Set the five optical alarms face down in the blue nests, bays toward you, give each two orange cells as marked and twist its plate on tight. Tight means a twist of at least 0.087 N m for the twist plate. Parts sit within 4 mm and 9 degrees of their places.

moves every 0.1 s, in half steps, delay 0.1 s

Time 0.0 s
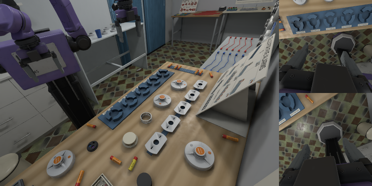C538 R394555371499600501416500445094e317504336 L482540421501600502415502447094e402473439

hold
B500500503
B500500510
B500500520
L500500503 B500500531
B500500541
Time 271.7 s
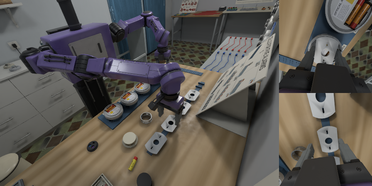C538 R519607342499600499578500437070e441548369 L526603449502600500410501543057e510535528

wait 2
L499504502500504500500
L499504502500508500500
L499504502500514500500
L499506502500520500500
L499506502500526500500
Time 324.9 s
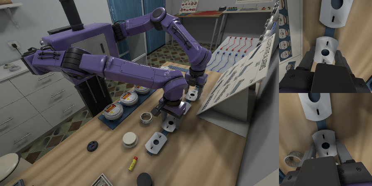C538 R522613340500600500578500437057e442536354 L558611385501600500423501564057e525527454

R498466496500500500497 L500468500500500500497
R498466499500500500497 L500468500
R497474500500500500497 L498476499
R499486502500500500497 L500486500500500500497
R500492500500500500497 L500492500500500500497
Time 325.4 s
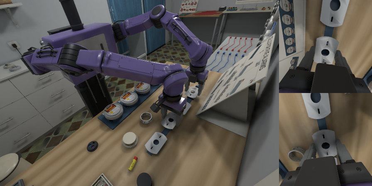C538 R521607340500600500578500437057e441533353 L557606385501600500423501564057e525525455

R500498500500500500497
R498500499500500500497
R497500500500500500497 L500500500500500500497
R498500499500500500497 L500500500500500500497
R500500500500500500497 L500500500500500500497
R500500500500500500497 L500500500500500500497
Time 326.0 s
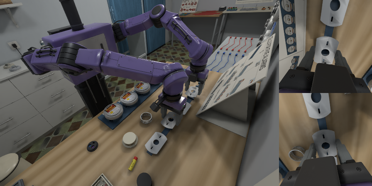C538 R521607340500600500578500437057e441532353 L558606385501600500423501564057e525524455

L500500500500500500497
L500500500500500500497
R500498500500500500497 L500500500500500500497
R500500500500500500497 L498500499500500500497
R500500500 L500500500500500500497
L500500500500500500497
R498498503 L496496502500500500497
R491494508500498500500e491486485 L491492505500498500500
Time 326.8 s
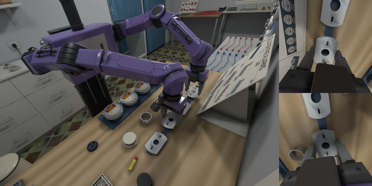C538 R521607340500600500578500437057e441532353 L558606385501600500423501564057e525524455

R482484517500494500500 L479482514500494500500
R471472528500488500497 L468472526500488500500
R457464540500482500500 L454464540500482500500e503456552
R439460554500476500500 L440462555500476500500e499450567
R426462564500470500500 L429468566500470500500e497448576
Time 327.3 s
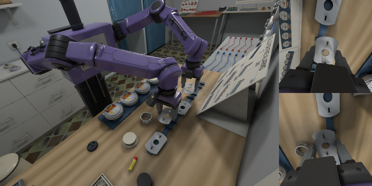C538 R516603345500600499582500442057e437524349 L552601389502600500419502559057e525519460

R418470571502464501500 L421476573502464501500e491446577
R413478574502460501500 L416484579502460501500e487450576
R410488574502458501500 L413492584502458501500e483454578
R409496576502456501500 L411498586502456501500e480460575
R407500578502456501500 L411498583502456501500e478462571
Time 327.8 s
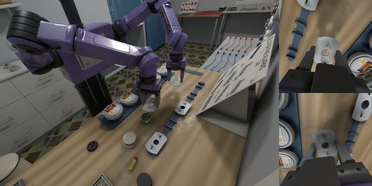C538 R497598360501600499595499468057e423506343 L533597405503600500405503532057e522507479

R409502579500456503500 L412498581500456503500
R412500579500458503500 L414496575502458501500
R418502573500460503500e469476494 L418500571502462501500
R426508567502464501500 L424506563503466502500
R439514554500470500500 L435512551502472501500
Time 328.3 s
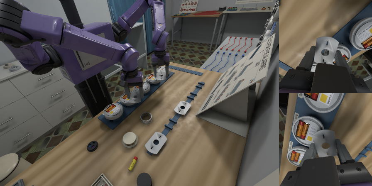C538 R481598374500600499600500495057e417500342 L517597419502600500400502507057e518501490

R453518542500478500500 L450516539502478501500e489492521
R467516530500484500500 L465516529502484501500e495498514
R479512521502490501500 L477514520502490501500
R487508513 L489510511
L494506505500498500500
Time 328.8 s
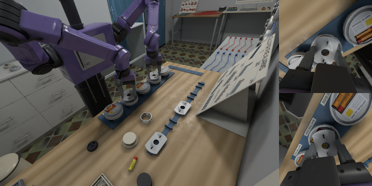C538 R472601382500600500600500509057e415498342 L508600425501600501400501493057e515499494

R498502503500498500500
hold
hold
hold
R500502500
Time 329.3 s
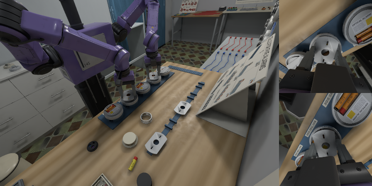C538 R472601382500600500599500510057e416498342 L508600426501600501400501492057e515498495

L499502502
R500506500500502500500 L499504502
R500506500 L499506502
R499508502 L499508502
R499508502 L499508502
R499510502 L500508500
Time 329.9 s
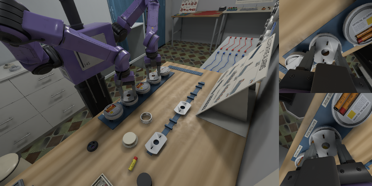C538 R472602382500600500600500509057e416499343 L508602426501600501400501492057e515499494

R499510502 L500508500
R500510500 L500508500
R500508500 L500508500
R500508500
L500504500
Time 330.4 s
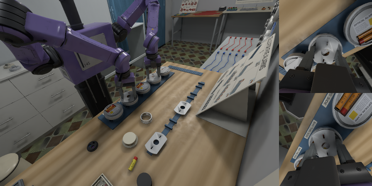C538 R472604383500600500600500509057e417499343 L508603426501600501400501492057e516499493

R499504502500500500497 L500502500
hold
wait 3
R498504499500504500500 L500502500500504500500
R498504499500510500500 L500502500500510500500
R500504500500518500500 L500504500500518500500
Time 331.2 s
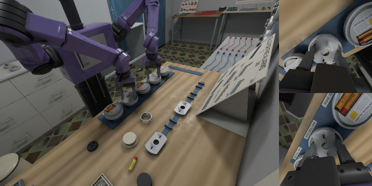C538 R472605383500600500600500508057e417499343 L508603426501600501400501494057e516499493

R500502500500526500500 L500504500500526500500
R500502500500532500500 L500504500500532500500
R500502500500536500500 L500504500500536500500
R500502500500538500500e502490514 L500504500500536500500e510520510
R500502500500538500500e503490512 L500504500500538500500
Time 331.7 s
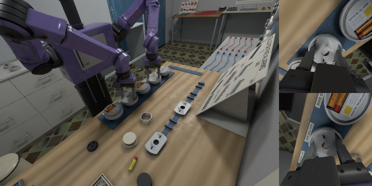C538 R472605383500600500599500486057e418497346 L508603427502600501401502516057e517501494

R500502500500538500500 L501504498500538500500
R500502500500538500500 L503502500500538500500
R500502500500538500500 L503502500500538500500
R500502500500538500500 L503502500500538500500
R500502500500538500500 L501502498500538500500
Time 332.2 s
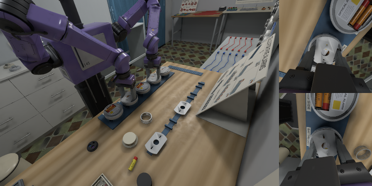C538 R472605383500600500593500463057e418495348 L508603427502600501408501539057e518504496

R502502501500538500500 L501502498500538500500
R500502503500538500500 L500502500500536500500e507518510
R500502503502536501500 L500502500500534500500
R500502503502530501500 L500502500500528500500
R500502503502522501500 L502502501500522500500
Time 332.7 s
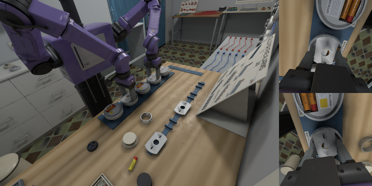C538 R472605383500600499580500441057e418492353 L508603427502600500421501561057e519507497

hold
hold
hold
hold
R500502503500504500500 L502502501500502500500
R500502503500506500500 L502502501500504500500
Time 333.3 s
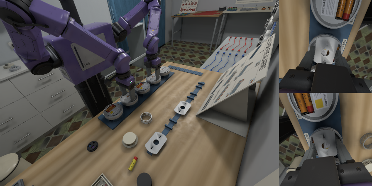C538 R472605383500600499576500435057e419491354 L508603427502600500425501566057e520507498

R500502503500510500500 L500502500500508500500
R500502503502512501500 L500502500500512500497
R500502503503516500500 L502502501500514500497
R500502503503518500500 L502502501500516500497
R500502503500518500500 L502502501500516500497
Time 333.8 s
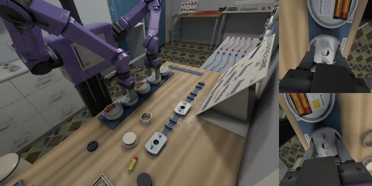C538 R472605383500600499572500430057e419491355 L508603427502600500430501571057e520508498

R500504503502518501500 L503502500500516500500
R499504502502514501500 L503502500500514500500
R499504502502512501500 L503500500500512500500
hold
hold
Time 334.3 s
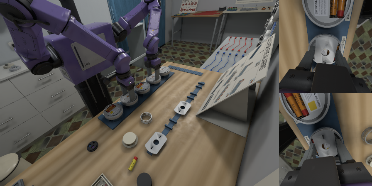C538 R472605383500600499566500425058e419490356 L508603428501600500435501576058e520508498

hold
L503502500500502500500
R499504502500500500500 L501502498500500500500
R499504502500496500500 L503502500500496500500
R499502502500490500500 L503502500500490500500
R499500502502486501500 L503500500500486500500
R498498499502484501500 L503500500500482500500
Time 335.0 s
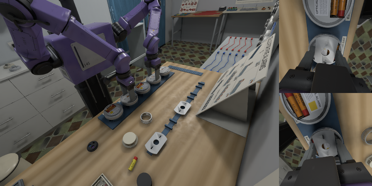C538 R472605383500600500568500427058e419490356 L509603428502600499432501574058e520508498

R498498499500484500500 L500498500500482500500
R500496500500484500500 L500496500500484500500
R500496500500486500500 L500494500500486500500
R500494500 L500494500500490500500e499500502
hold
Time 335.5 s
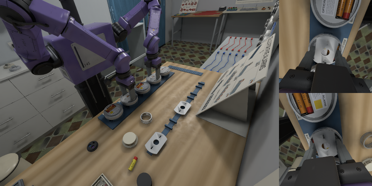C538 R472604383499600500575500434057e418491354 L509603428502600500425501566057e519507498

R500498500500498500500
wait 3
R499500502 L499500502
L499502502
R497502500 L497504500
R497502500 L497506500
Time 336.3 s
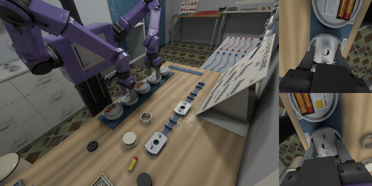C538 R472604383499600500576500435057e418491354 L509603428501600500424501565057e519507499

R498504499
R498504499 L497504500
L497502500
hold
hold
R498500499500500500514 L498500499500500500514
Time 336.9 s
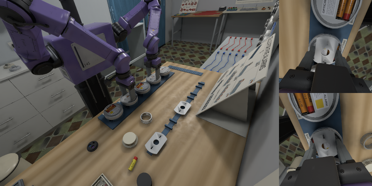C538 R472605383499600500576500435057e419491354 L508603428501600500424501565057e520507498

R498498499500500500507 L500500500500500500507
L500500500
R501498498
Re499504492 L500498500
hold
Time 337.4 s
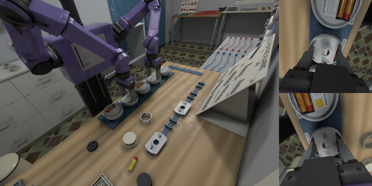C538 R472605383499600500576500435064e418491354 L508603428501600500424501565064e520507498

hold
hold
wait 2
R502496501 L500496500
R502492501500500500505 L500490500501500498505
R504484495 L502482494
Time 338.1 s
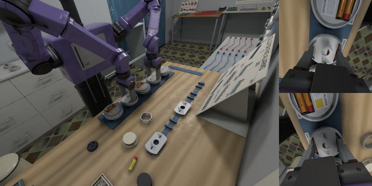C538 R472604383499600500576500435064e418492353 L508603428501600500424501565064e519507498

R505478486 L504476488
R514474468 L513474470
R522474449 L522476451
R533482424500498500500 L532482426e510490435
R540490405 L540488405
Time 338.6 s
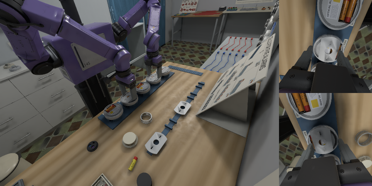C538 R474600379499600500576500435069e416491351 L510599424502600500424502565069e519504495

R549498391 L547494390
R553502382 L552500383
R556502381e506550456 L554504380497498500500
R556502381 L556506379
R559502384498498499500 L557506380e504538397
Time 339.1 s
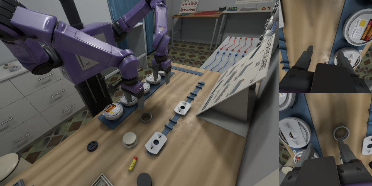C538 R485599355499600500577501436069e416501340 L521598400502600501424501565069e521506471

R558506386 L556506381e500542399
R555514389 L551512391e496548404
R551524395 L545520399e491552407
R543534405 L541532408
R537538415 L536540417
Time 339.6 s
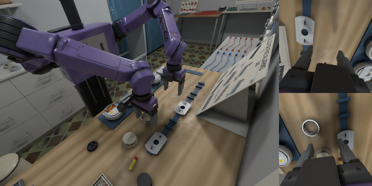C538 R497602332499600500577501436069e422513336 L532600377501600500424501564069e520515450

R531540430 L534542430
R524538445 L528538444
R516530462 L522530461
R513520477 L517520475
R507510488 L509512489
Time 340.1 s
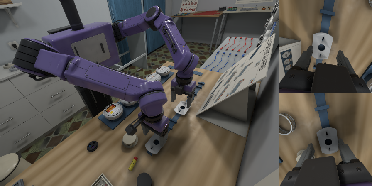C538 R502609320499600500577501436069e426523336 L537607365501600500424501564069e518525439

hold
hold
hold
hold
R502500501 L501500498
R502504501500500500503 L503502500500500500503
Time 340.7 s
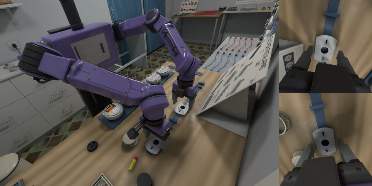C538 R503610318499600499577500437069e427525336 L538609364502600500423502564069e517526438

R500508503 L503504500
R499512502500500500497 L503508500500500500497
R499512502 L501510498
R500512500500498500497 L501512498500500500497
R500510500 L500510500
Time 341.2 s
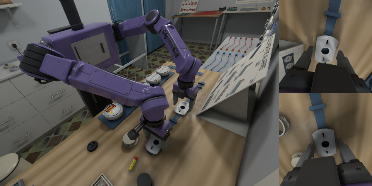C538 R503612318500600499577500436066e427526336 L539610363502600500424502564065e517527437

R500508500 L502508501
hold
hold
hold
R499500502500500500503 L500500500500500500503
hold
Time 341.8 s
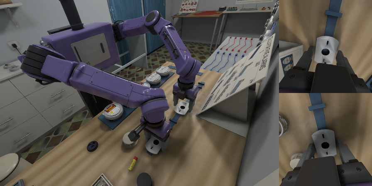C538 R503613318499600499578500437066e428527336 L539611363502600500424502564065e517528437

R498500499500500500497 L500500500500500500496
hold
hold
hold
hold
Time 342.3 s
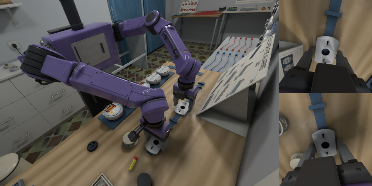C538 R503613318499600500578500437064e427526336 L539611363502600500424502564064e517528437

R500500500500500500497 L500502500
hold
R499500502500500500497
hold
R499498502500500500497
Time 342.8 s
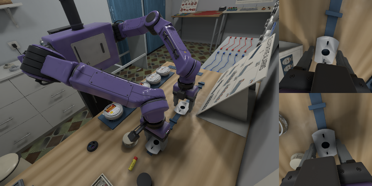C538 R503613318499600500578500437058e427527336 L539612363502600500424502564064e517528437

R500498500
R500498500500500500497
hold
R500500500500500500497
R500500500500500500497
R500500500500500500497
R500500500500500500497
R500500500500500500497
R500500500500500500497
R500500500500500500497 L500502500
R500500500500500500497
